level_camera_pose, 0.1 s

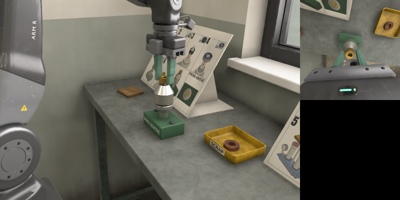R 41 261 776, 0 100 0, 66 0 -76, 38. Base. Camera 425, 0 39 92, 100 0 0
R510565444500600500566500424038 B500500500

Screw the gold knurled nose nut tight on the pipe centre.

R510565444500600500565500424000
